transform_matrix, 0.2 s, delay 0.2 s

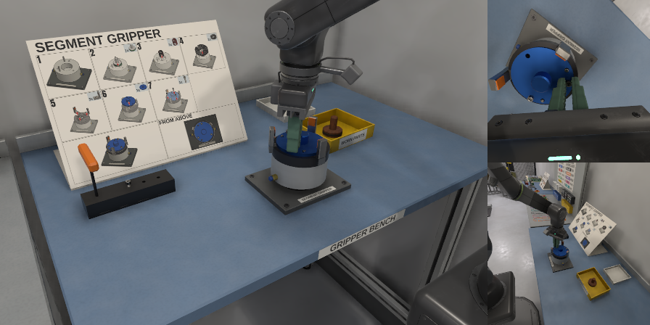R 453 143 116, 0 1 -100, -63 77 1, 9. Base. Camera -38 579 459, 72 -48 -51, -55 -84 1
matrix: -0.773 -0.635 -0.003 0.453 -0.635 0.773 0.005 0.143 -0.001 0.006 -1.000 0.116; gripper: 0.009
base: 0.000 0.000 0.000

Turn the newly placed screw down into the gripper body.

matrix: -0.773 -0.635 -0.004 0.453 -0.635 0.773 0.004 0.143 0.000 0.006 -1.000 0.116; gripper: 0.024
